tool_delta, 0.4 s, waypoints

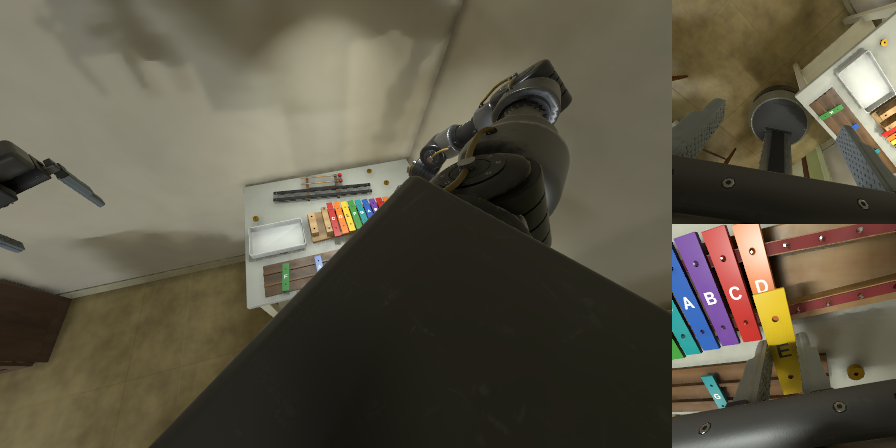R 260 722 533, -15 99 -4, 96 16 24, 24. L -473 315 209, 0 100 0, 66 0 75, 110. Base. Head -49 57. Camera 819, 0 84 54, 100 0 0

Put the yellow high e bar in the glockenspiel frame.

R545512503506500500476 L500500500 B500500500 E501500
